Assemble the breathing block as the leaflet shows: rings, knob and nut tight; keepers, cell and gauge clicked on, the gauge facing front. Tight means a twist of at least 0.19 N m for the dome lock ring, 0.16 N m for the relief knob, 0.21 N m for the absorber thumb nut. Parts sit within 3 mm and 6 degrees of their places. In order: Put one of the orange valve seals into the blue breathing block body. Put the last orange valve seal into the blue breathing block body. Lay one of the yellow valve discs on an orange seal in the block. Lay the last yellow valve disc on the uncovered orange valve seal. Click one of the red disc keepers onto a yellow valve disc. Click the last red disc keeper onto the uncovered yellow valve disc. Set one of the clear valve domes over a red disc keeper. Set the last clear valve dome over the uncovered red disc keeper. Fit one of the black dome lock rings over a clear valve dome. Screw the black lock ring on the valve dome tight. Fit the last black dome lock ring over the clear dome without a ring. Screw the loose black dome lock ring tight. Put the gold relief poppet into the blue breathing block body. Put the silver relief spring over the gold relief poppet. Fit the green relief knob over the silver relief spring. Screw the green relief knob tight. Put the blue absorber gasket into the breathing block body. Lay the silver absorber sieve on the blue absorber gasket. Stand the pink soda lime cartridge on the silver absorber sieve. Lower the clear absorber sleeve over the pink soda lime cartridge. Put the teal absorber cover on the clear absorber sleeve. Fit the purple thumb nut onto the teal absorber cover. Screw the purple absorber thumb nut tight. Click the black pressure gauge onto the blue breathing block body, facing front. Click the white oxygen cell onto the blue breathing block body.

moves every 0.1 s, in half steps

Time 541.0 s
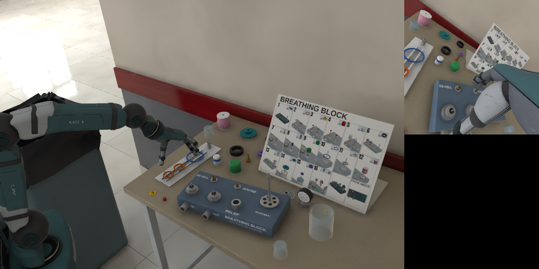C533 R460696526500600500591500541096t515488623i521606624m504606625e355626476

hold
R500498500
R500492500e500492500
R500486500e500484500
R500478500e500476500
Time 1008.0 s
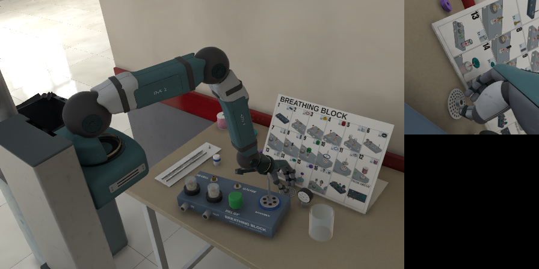C533 R551739526536592482561492579021t515529624i521565626m504566626e497606501

R498510500
R500510500
R500508498
R500506498
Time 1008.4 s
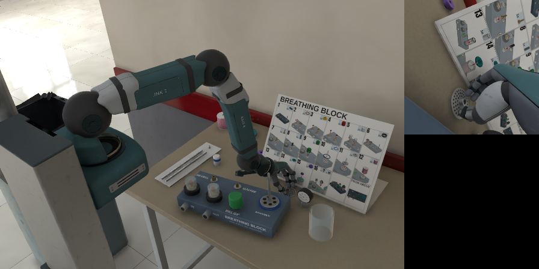C533 R551741526536592481561492579023t515528624i521565626m504566626e497608501

R500504500
R500504500
hold
hold
R500500500
hold
hold
Rt500499500
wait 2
Rt500505500i500494500m500494500
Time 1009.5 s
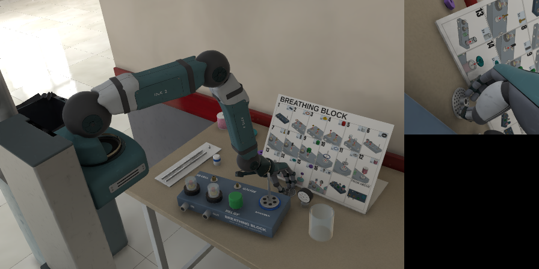C533 R551741526536592481561492579023t515528624i521565626m504566626e497609501

hold
Ri500494500m500494500
Rt500504500i500495499m500494499
Rt500502500i500498499
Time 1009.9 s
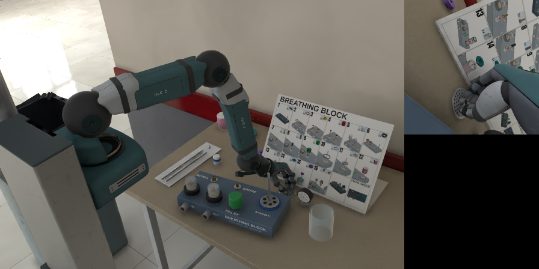C533 R551741526536591482561492579012t515532624i521560626m504559626e497609501

R500502500t500503499i500496499m500499499
Rt501507497i500495498m500500499
hold
Rt501506499i499494499m500499500
Rt501503499i499496499
Rt501503500m500500501
Rt501504499
hold
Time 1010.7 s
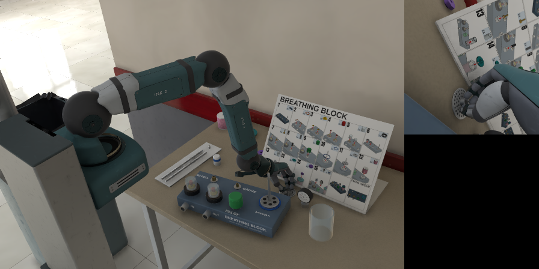C533 R551741526536592482561492579009t514533624i521559626m504557625e497609501

Rt501506499i500496499
Rm500499499
Ri500495499
Rt502506498
Rt502507498i500494498
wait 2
R500500500
R500496500
R500492500t502505498
R500488500
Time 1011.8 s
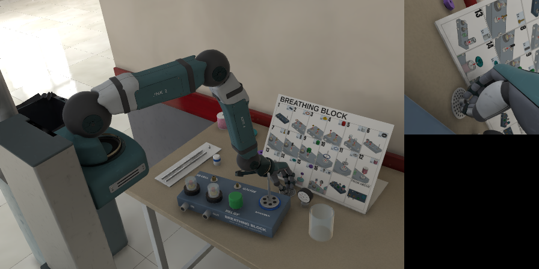C533 R551741526536592481561492579008t515534624i522559626m504556624e497608501

R500486500t502505499
R500488500t500501500
Rt499501500
R500502500t499501500
